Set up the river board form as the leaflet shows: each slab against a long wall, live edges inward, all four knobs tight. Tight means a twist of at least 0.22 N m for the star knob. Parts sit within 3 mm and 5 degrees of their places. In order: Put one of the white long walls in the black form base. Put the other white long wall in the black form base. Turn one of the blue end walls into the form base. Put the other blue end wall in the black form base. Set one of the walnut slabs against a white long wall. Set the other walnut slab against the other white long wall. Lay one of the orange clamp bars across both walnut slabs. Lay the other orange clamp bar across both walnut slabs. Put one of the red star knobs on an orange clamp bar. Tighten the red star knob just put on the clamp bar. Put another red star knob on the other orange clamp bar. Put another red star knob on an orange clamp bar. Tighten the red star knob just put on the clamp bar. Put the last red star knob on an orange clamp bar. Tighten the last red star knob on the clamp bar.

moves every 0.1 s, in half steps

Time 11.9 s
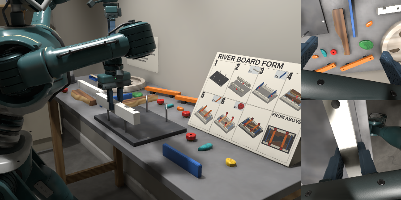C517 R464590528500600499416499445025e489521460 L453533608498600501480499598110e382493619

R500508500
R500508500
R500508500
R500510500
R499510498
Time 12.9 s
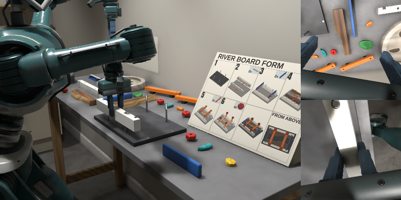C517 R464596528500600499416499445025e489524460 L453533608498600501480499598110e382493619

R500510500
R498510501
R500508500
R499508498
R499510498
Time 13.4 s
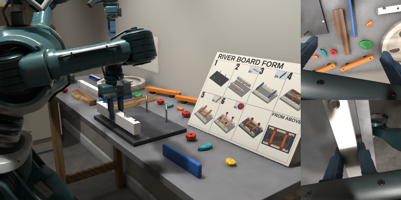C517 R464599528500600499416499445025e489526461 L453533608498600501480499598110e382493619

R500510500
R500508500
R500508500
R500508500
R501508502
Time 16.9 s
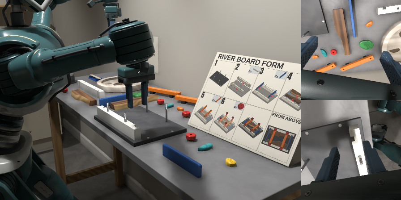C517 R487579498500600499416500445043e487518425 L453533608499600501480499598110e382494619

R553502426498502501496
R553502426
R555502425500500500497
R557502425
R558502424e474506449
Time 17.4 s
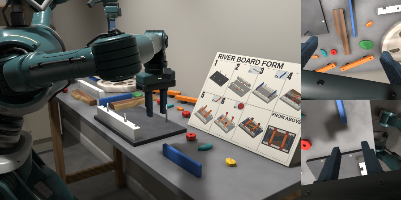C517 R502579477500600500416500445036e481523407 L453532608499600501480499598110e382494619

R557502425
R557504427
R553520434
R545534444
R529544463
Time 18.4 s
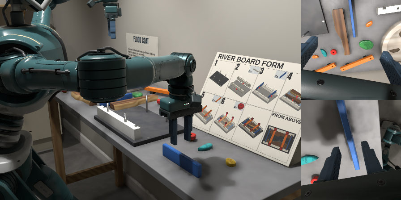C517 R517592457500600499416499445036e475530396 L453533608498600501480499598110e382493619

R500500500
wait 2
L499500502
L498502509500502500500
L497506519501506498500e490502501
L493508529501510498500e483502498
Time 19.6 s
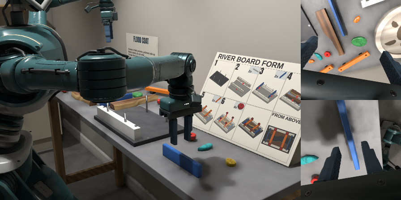C517 R517592457500600499416500445036e475530396 L448538626503600503500497600110e375496620

L469532568503526497500e465518501
L463538570504528499500e465522501
L458542569504530501500e467524501
L456548568504532501500e467526501
L453554564504534501500
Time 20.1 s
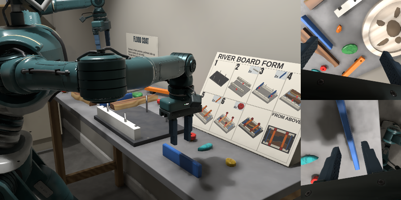C517 R517592457500600499416499445036e475530396 L438550645505600504528494596110e365503620

L451560558503536503500
L452562552503538503500
L452564546501538504500e473532501
L455564539501536504500e478536504
L459564534501536504500e482534503
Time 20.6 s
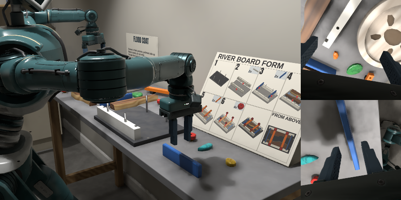C517 R517592457500600499416499445036e475530396 L426566657504600504557495582110e358512621

Re501492502 L462560527499534504500e484530502
L466556519499532504500e488528503
L471552514499530504500e490524503
L476546511499526504500
L482538509501522504500e494516502
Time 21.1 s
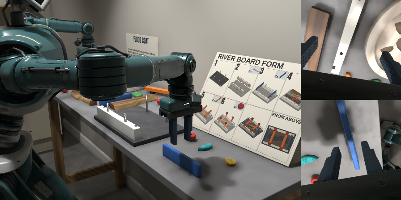C517 R517592457500600499416499445036e475529396 L417582663501600502580498560110e355519622

L485528506501516502500
L490520503498512501500
L494510502e498508501
hold
L500500500
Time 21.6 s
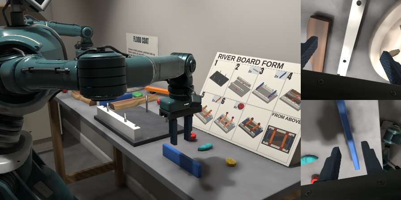C517 R517592457500600499416499445036e475529396 L416586664500600501584499554110e354522622

hold
hold
L498504501501500502479
L498506499501500502460
L499510498500500500460
L498514501500500500460
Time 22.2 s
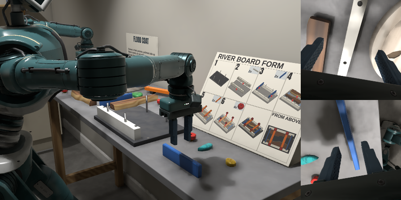C517 R517592457500600499416499445036e475529396 L416588664500600502584499554087e354521622

L498518501500500500460
L500520500500500500460
L499520498500500500467
L499520498
L500520500
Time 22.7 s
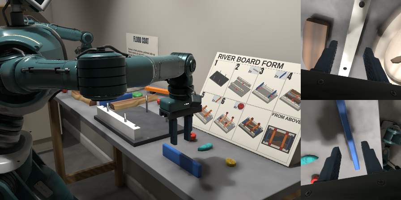C517 R517592457500600499416499445036e475529396 L415593664499600502584500554042e354522622

L500520500
L500520500
L500520500
L500518500
L498518501
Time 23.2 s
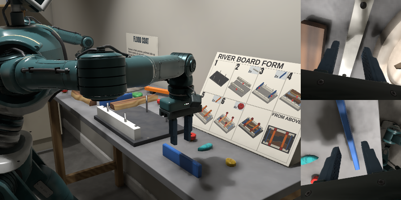C517 R517592457500600499416499445036e475529396 L415599664500600502584500554040e355523623

L498520501
L500520500
L500520500
L501520502
L500518500
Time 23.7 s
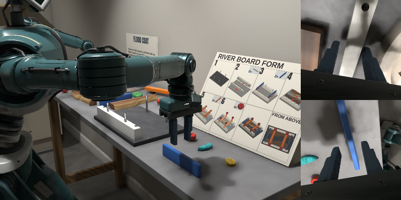C517 R517592457500600499416499445036e475529396 L415604664500600502584500554040e357523624

L500516500
L500512500
L502506499
L502502499
hold
hold
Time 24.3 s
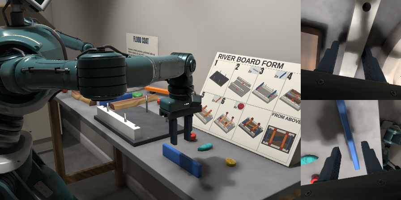C517 R517592457500600499416499445036e475529396 L415606664500600502584500554040e358524625

L500500500502500499460
hold
hold
hold
hold
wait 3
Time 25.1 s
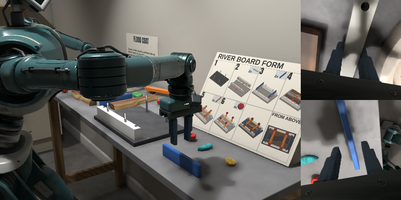C517 R517592457500600499416499445036e475529396 L415606664500600503584499554025e357524624

L500494500
L500484500
L500470500
L500460500
L501446502
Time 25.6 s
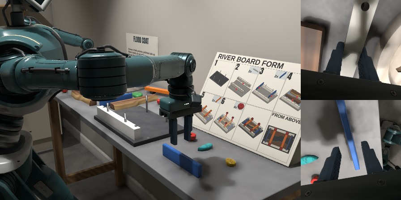C517 R517592457500600499416499445036e475529396 L415599664500600502584499554025e356523623

L500434500
L505424495
L509422487e490500494
L520424474
L532432458498500501500
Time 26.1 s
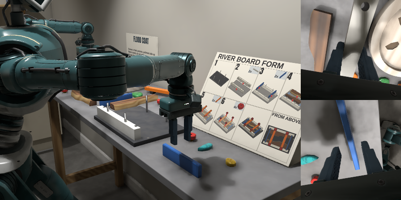C517 R517592457500600499416499445036e475529396 L419579660500600503584499554025e353521621

L542454441
L551476428
L557492427
L560498428
L557498427
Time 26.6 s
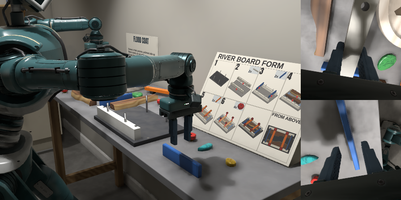C517 R517592457500600499416499445036e475529396 L432575642499600502584499554025e359523625

L555496427
L558496429
L560498428
L560498428
L557496427
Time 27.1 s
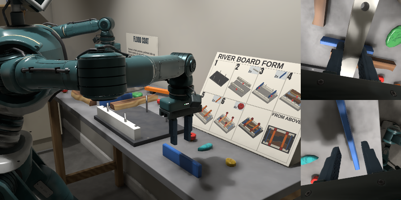C517 R517592457500600499416499445036e475529396 L449574620499600502584500554025e375532632

L557496425
L557498425
L559500426e598544501
L560500428
L558498431e592518488
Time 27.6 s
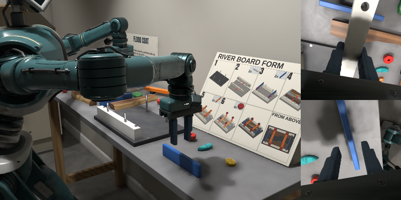C517 R517592457500600499416499445036e475530396 L465574600499600502584500554025e401545633

L558500431e585498484
L558500429e582484480
L557502425e579474477
L558500424e578470473
L561498426
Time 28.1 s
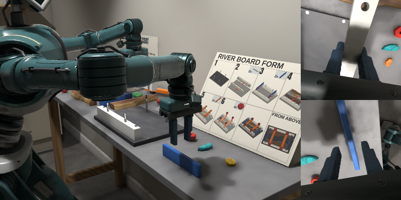C517 R517592457500600499416499446036e475529396 L481574580499600502584500554025e425541626

L559498426e578484459
L555500427e571476456
L552498430
L549498435
L544504441
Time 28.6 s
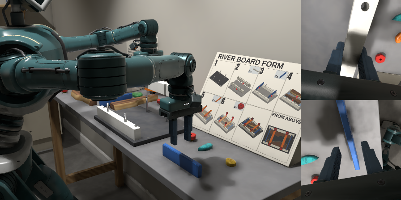C517 R517592457500600499416499445036e475529396 L496575561499600502584500554025e444537613

L538508448
L526520464
L513528480
L504526493
L502516499
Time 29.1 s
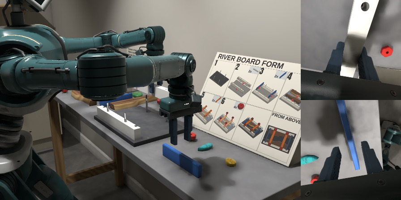C517 R517592457500600499416499445036e475529396 L501581554499600502584499554025e451540606

L500508500
hold
hold
hold
L500498500500502500500
L500500500
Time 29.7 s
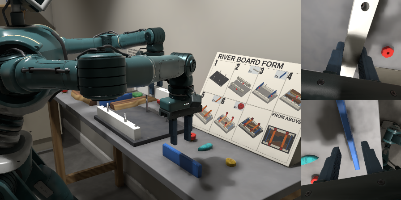C517 R517592457500600499416499445036e475529396 L501582554499600502585499553025e451541606

L500504500
L500506500
L500508500
L500510500
L500510500
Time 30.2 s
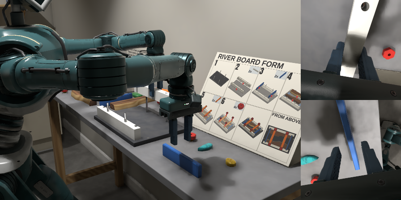C517 R517592457500600499416499445036e475529396 L501584554499600502585500553025e451542606

L500510500
L500510500
L500510500e499496502
L500510500
L498508501
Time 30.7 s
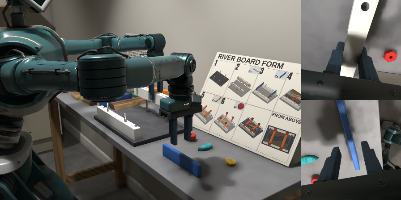C517 R517592457500600499416500445036e475530396 L501587554499600502585500553025e450542607

L498508501
L498510501
L498510501
L498510501
L500510500
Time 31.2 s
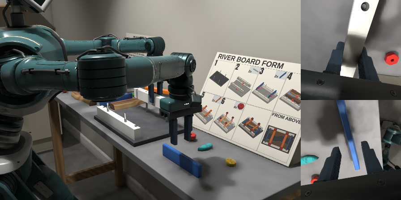C517 R517592457500600499416499445036e475530396 L501590554500600502585499553025e450544607

L500510500
L500508500
L499508498
L499508498
L499508498
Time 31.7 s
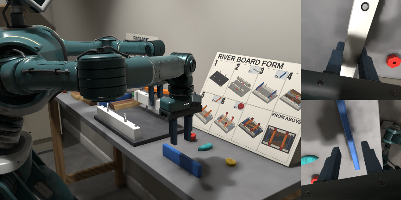C517 R517592457500600499416499445036e475530396 L501593554500600502585499553025e450545607

L500510500
L500510500
L500510500
L500508500
L500508500
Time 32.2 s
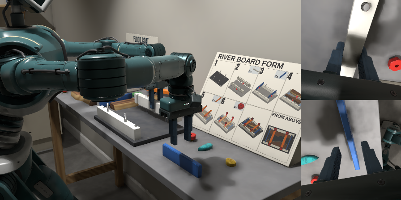C517 R517592457500600499416499445036e475530396 L501596554499600502585500553025e450547607

L500510500
L500510500
L500508500
L498508501
L498510501
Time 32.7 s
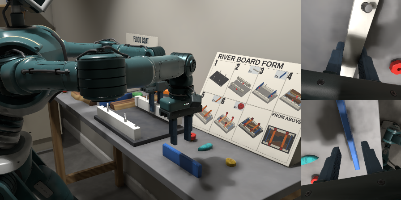C517 R517592457500600499416499445036e475530396 L501599554500600502585499553025e450548607

L500510500
L499510498
L498510499
L498510499
L498508499
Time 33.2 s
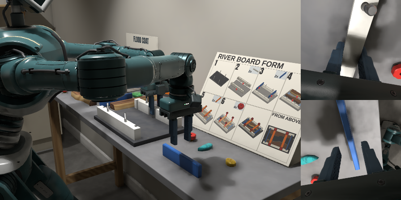C517 R517592457500600499416499445036e475530396 L501602554500600502585499553025e449550607

hold
hold
L500498500500500500500
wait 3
L500500500500500500515
hold
hold
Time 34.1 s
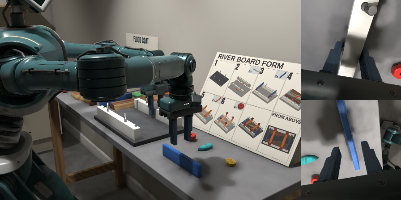C517 R517592457500600499416499445036e475530396 L501602554500600502585499553031e449550607

hold
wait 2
L500498500
L500494500498500501500
L500484500
L500474500
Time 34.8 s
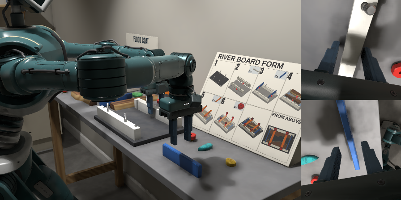C517 R517592457500600499416499445036e475530396 L501601554499600501585500553040e449549607

L499464502
L499456502
L500450500
L499444498500502500500
L495442503500506500500
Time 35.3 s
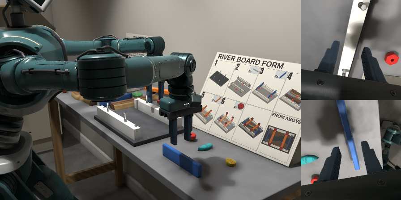C517 R517592457500600499416499445036e475530396 L500588554500600501585500553040e450544607

L490442511500508500500
L480454524500514500500
L470466535500524500500
L464482545500530500500
L463494549500532500500e456492539
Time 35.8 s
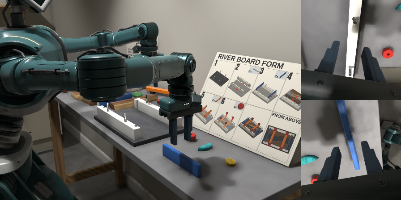C517 R517592457500600499416499445036e475530396 L494577562500600501593499537040e444540614

L463502549500532500500
L463502549500534500503
L463502549501534502500
L463502547501534502494
L463502547500534500500
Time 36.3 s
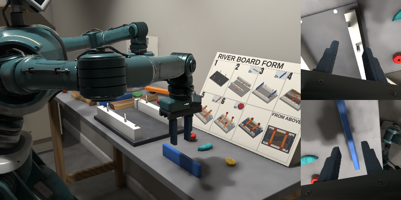C517 R517592457500600499416499445036e475530396 L485577575501600501600499505039e430540624

L463502547500534500496
L463498549500534500500
R500500500500500500503 L462498552500534500500
R499504502 L461500550500534500500
R497508505500500500494 L461502548500532500497
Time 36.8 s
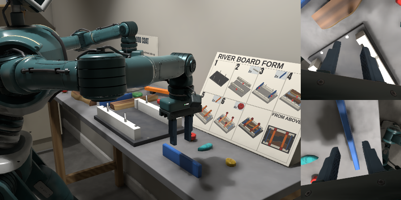C517 R517592457500600499416500446039e475530396 L475577589502600500596498473035e414540630

R499514504 L463502547500532500500
R501518502 L463502547500534500500
R500520500 L463502547500534500500
R500520500 L463502547502534499500
R501520502 L465508547502534499500
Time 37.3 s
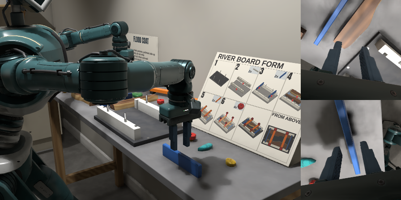C517 R517597458500600499416499445033e476532396 L465578601502600500583498444032e397539634

R501520502500500500497 L467518546501534502503
R500522500498500501507 L471530539501534502500
R500522500 L479540528500534500495
R500520500 L486544516500530500500
R500520500 L490544509500524500500
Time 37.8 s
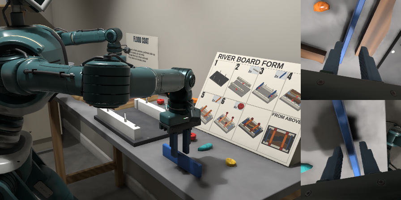C517 R517603458499600498416499445030e476534397 L458587610502600500561499421030e386538633

R502520499 L495540505500518500500
R500518500 L499532504500512500500
R500514500 L501520502
R500510500 L500512500
hold
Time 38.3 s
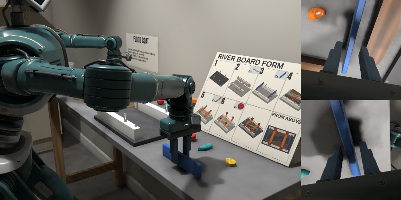C517 R517607458500600498416499445030e477536398 L458594611501600499553498415030e385539633

hold
L500500500
R500500500
R500500500500500500470
hold
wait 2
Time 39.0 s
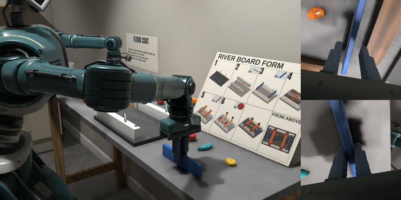C517 R517607458500600498416499445012e477536398 L458594611502600499553498415030e384539633

hold
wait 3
R500496500
R500492500
R501484502502496499500
R501476502502490499500
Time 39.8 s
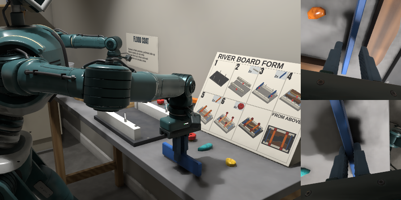C517 R517605458500600499417499444011e477535397 L458594611502600499553498415030e384539633

R500468500500484500500
R500462500498478501500
R498456501500472500500
R497454503500468500500
R496454509500466500500
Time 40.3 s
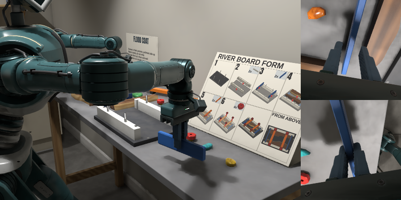C517 R517595458500600499432499427011e476531396 L458594611502600499553498415030e384539633

R494456518500466500500
R493460527500466500500
R488464534500466500500e512478522
R488470540500466500500
R487478543500466500500
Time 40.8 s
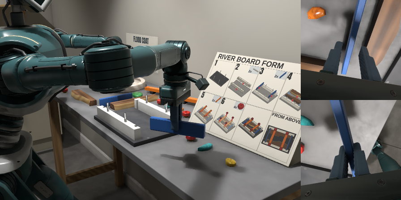C517 R514584467501600499459499409011e478527401 L458594611502600499553499415030e384539633

R485484545500466500500
R486490547500466500500
R486494549500468500500
R484498548500468500500
R482500548500466500500
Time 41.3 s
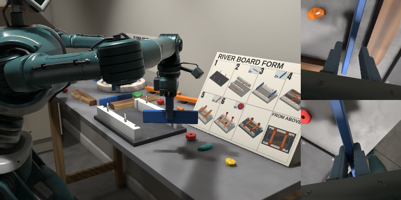C517 R511582478501600499487499401011e483525410 L458594611502600499553499415030e384539633

R482500548500466500500
R484500548502466499500
R484502548502466499500
R484500548500466500500e513494540
R484498548500466500500
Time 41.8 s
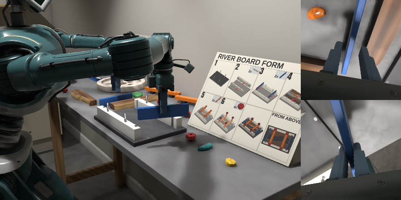C517 R506582493501600500523499403011e487525420 L458594611502600499553499415030e384539633

R484496548500466500500 L500500500
R486498547500468500500
R485500545500470500500
R485502545500474500500
R485508543500482500500
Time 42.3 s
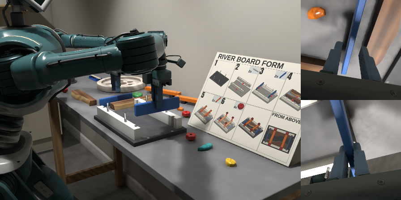C517 R502582505501600500549499413011e490525432 L458594611502600499553499415030e384539633

R486518541502490499500
R491526529502494499500
R496532518
R498530507
R499526502
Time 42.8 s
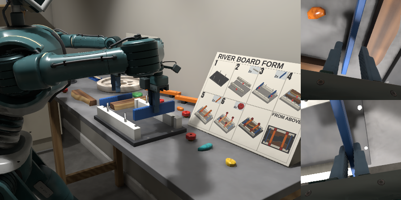C517 R500589513501600500555500417011e491529438 L458594611502600499553498415030e385539633

R500518500
R502510499
R502504499
hold
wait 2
R501500502
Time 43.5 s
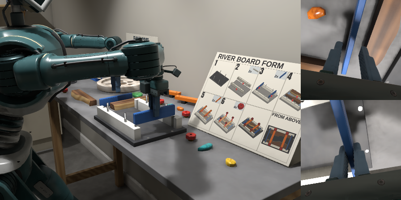C517 R500592514501600500555500417011e492530439 L458594611502600499553498415030e384539633

R503502503
R502504501
R500506500
R500508500
R501508502
